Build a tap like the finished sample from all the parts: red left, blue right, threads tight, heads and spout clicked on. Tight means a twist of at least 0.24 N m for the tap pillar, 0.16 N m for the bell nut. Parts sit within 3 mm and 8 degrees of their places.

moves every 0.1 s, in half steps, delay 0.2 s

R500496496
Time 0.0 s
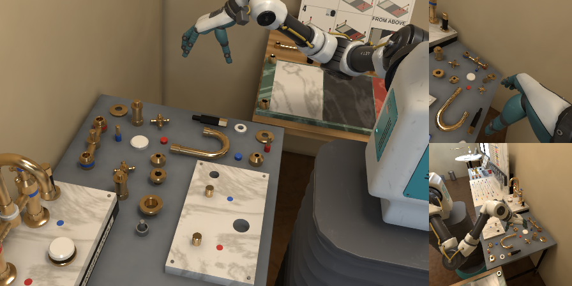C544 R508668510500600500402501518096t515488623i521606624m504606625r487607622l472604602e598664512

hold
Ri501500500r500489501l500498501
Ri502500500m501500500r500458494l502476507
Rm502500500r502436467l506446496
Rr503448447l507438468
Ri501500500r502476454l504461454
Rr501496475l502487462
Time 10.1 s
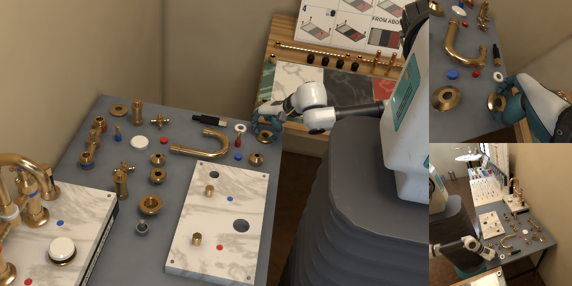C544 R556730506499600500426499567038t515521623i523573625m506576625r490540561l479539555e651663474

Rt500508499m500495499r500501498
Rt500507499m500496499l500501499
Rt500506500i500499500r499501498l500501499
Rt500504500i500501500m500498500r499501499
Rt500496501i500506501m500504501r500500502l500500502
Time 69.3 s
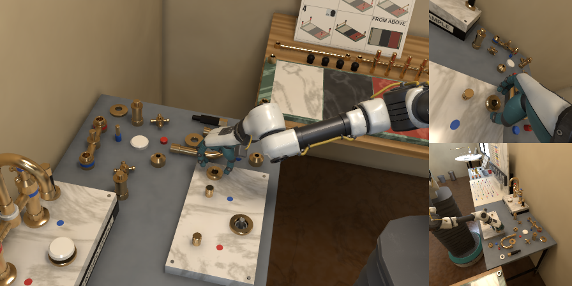C544 R517719459499600500410499543050t514514625i523579625m506579626r490540566l479539559e618649445

hold
Rt500512500i500488500m500487500
hold
Rt500504500i500495500m500495500
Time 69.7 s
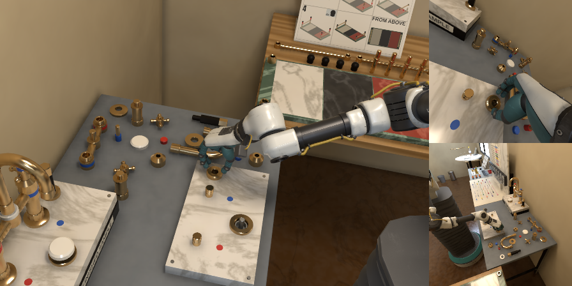C544 R517719459499600500410499543030t515524625i523569625m506569626r490540566l479539560e618649445

Rt500502500i500499500m500499500
Rt500505499i500497500m500497499
Rt500502500i500499500m500499500
Rt500505499i500497499m500497499
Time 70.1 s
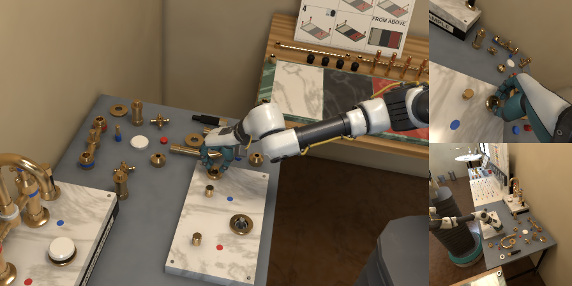C544 R517719459499600500410499543020t515529625i523564625m506564626r490540566l479539560e618649445

Rt500500501i501500500m500501500
R500500498t500499500m500501500
R500504498t500498500i500501500
R500506496
R498508496
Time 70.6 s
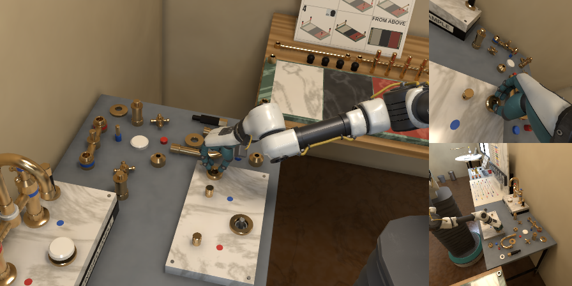C544 R517719459499600500410499543016t515532625i524562625m506563625r490540566l479539560e618650445

R498508496
R500506496
R500506498t500501500
hold
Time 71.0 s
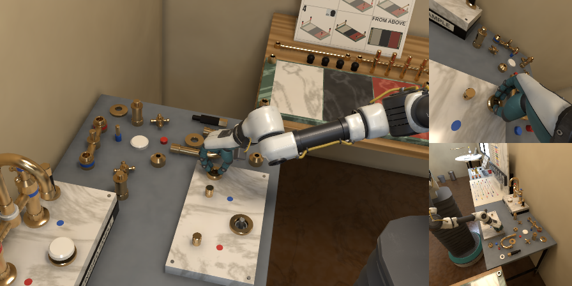C544 R517721458499600500410499543018t515530624i524563625m506563625r490540566l479539560e618652443

Rt501501500
R502508500
hold
Ri500501500
Rt501505499i500499500m500497499r500500499l500500499
Rt502509498i499497499m500496498r500500497l500500497
Rt502510497m500496498l501500497
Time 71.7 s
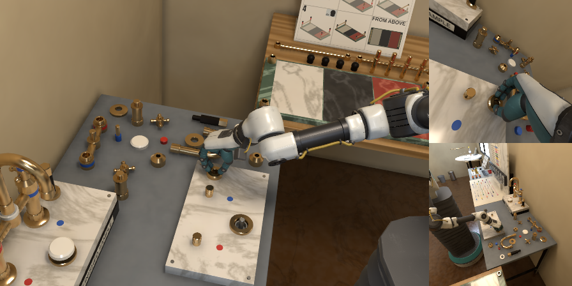C544 R517721458499600500410499543017t514531624i524563625m506563625r490540566l479539560e618652443

R500506500t501509498r500500497
R498498500500500500500t500497501i501502501m500503502r500500502l500500502
R498486500t499492503r500500502
R498466504t499490503i501504502
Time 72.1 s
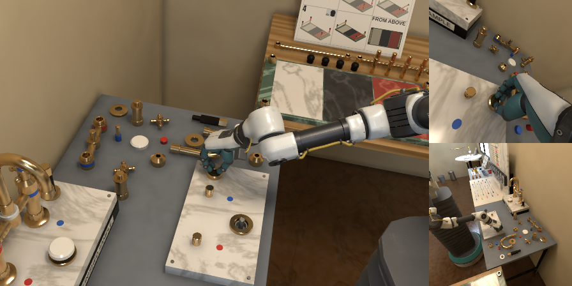C544 R517721458500600500410500543007t516538622i523560624m506559623r490540563l479539557e618652443

R496450512500498500500t500496501r500501501l500500501
R484456534500496500500t500499500
R474474556500494498500t500501500i500499500
R470488564500494500500
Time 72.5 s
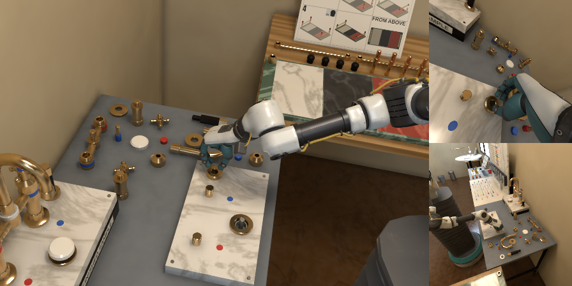C544 R517718459500600500410500543018t515530625i524563625m506562625r490540565l479539559e617646448

R474494558500496500500t500501500
R482494542500496500500
R488494524
R496494510
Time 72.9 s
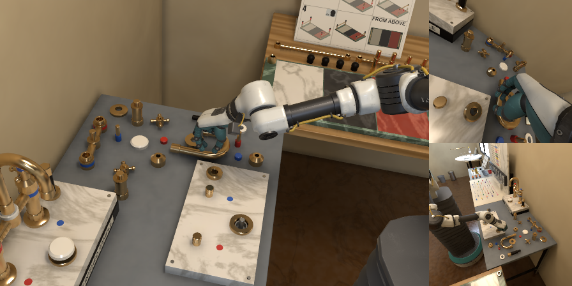C544 R512713471500600499408500539017t515530625i524562626m506562625r490540566l479539559e612642450

hold
hold
hold
Ri500501500
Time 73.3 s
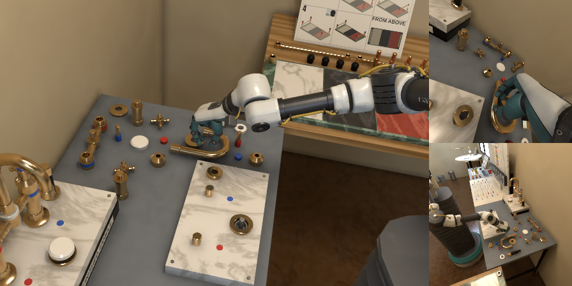C544 R510713475500600499408500538017t515531625i524562626m506562625r490540566l479539559e609643450

Rt500496500i500507501m500497497
Rt500483502i498520503m499486485
Rt500470501i495532501m499482468
Rt501466499i494531498m500486458
Rt501475497i495523496m501495469
Rt500483496i495513496m501499484
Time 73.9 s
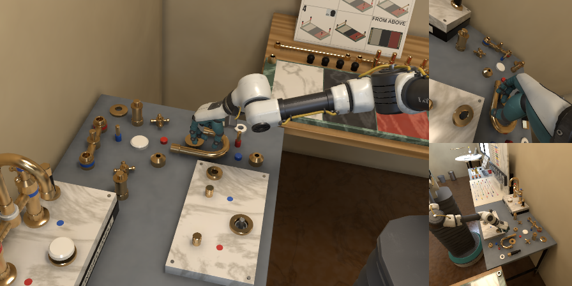C544 R510713475500600500408500538034t515516627i522582629m505549610r490540566l479539559e609643450

Rt500492498i497506498m501499494
Rm500500495
hold
Rt500510502i500495502
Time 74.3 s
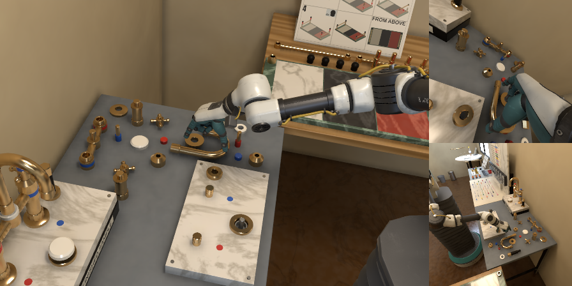C544 R510713475500600500408500538068t515490624i516604624m506543579r490540566l479539559e610643450

R498498504t500511501i500489501
R496500512500502500500t500515501i500489501
R492502524500506500500t500503500i500493501
R488504534500510500500t500506501i500494501m500500499r500500499l500500499
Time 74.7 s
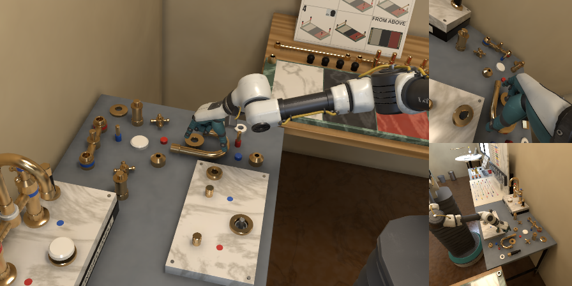C544 R510713475500600500408500538061t515495625i515600625m506543574r490540566l479539559e609643450

R484508542500512500500t500503500i500495500m501500500r500500501l500500501
R482510546502512500500t500505500i500496500m500500499r500499500l500501500
R480510546502512500500t500509500i500493500m500500497r500500498l500501498
R480510548502512500500t499500500i500500499m499500500r499500500l501500500
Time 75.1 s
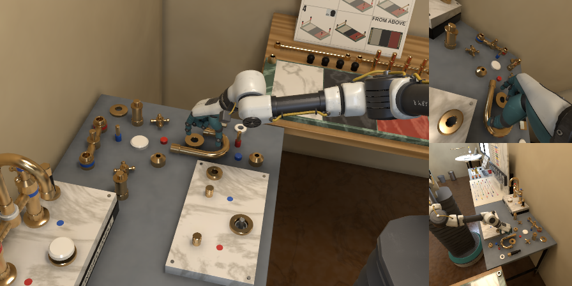C544 R508715482500600499410501543049t515503625i515590626m506543574r490540565l479539559e605646447

R482508544500512500500t500502500i500497500r500501500
R484506538500510500500t500496499i500504499m500500502r500500502l500500501
R490502526502508500500
R496502516
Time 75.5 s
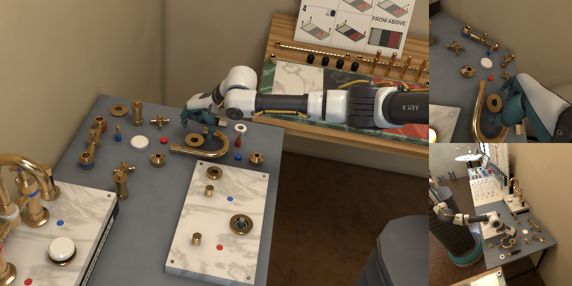C544 R504717492500600499414501550043t515507625i515587625m506543573r490540565l479539559e594651442

Ri500501500
hold
hold
hold
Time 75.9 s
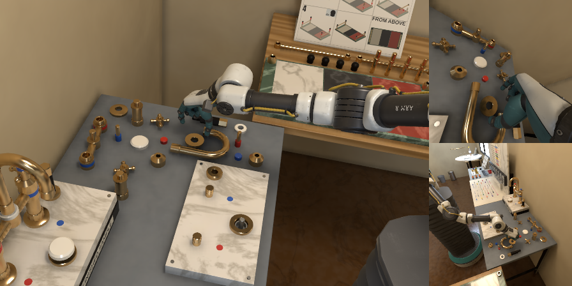C544 R502719496501600499415501553047t515505624i515589625m506543574r490540566l478539559e589651440

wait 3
R502494498
hold
hold
R502500496
R502506496
R502514496500500502500
R502522496
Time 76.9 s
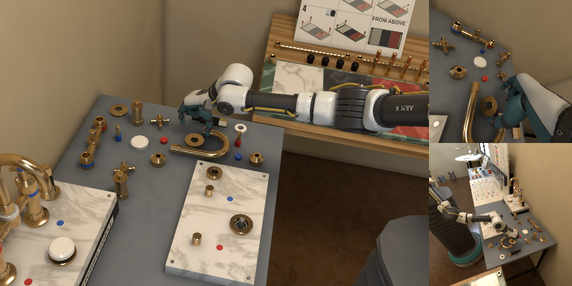C544 R502719496500600500415500553047t515505624i515589625m506543574r490540566l478539559e589651440

R504532496502500502500
R504536496
R504534496502500502500
R504526498502500504500
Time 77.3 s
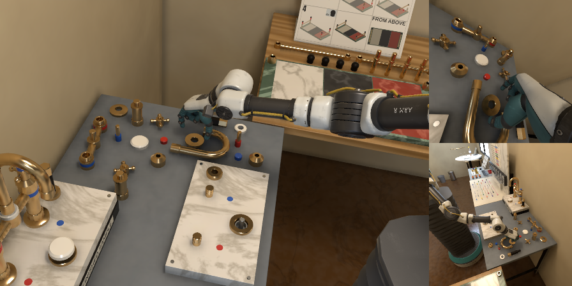C544 R503724496499600500415499553047t515505624i515589625m506543574r490540566l478539559e586653438

R504518498
R504510498
hold
hold
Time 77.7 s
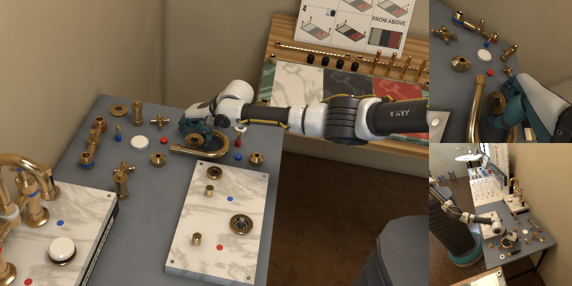C544 R503730496498600501415498553047t515505624i515589625m506543574r490540566l478539559e583654435

hold
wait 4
R504494496
hold
hold
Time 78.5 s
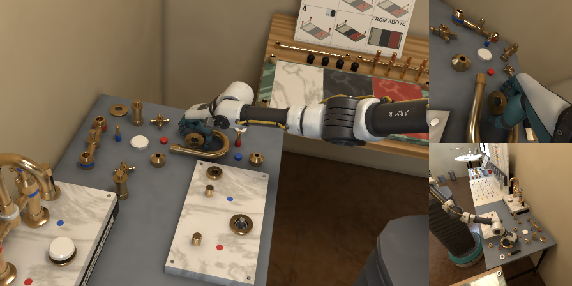C544 R503731496497600501415497553047t515505624i515589625m506543574r490540566l478539559e582654434

hold
R502496496
R502498496
hold
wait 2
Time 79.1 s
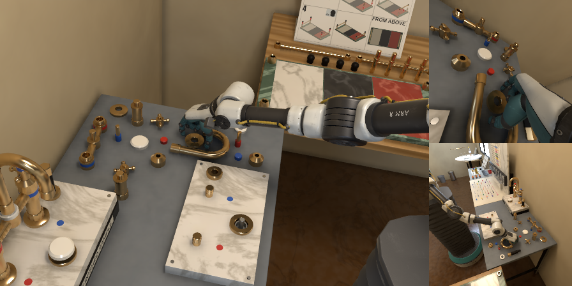C544 R503731496497600501415497553047t515505624i515589625m506543574r490540566l478539559e582654434

Rt500513500i500487500
hold
Rt500513500i500488500
Rt500510500i499500500
Rt500502500i500496500r500500499
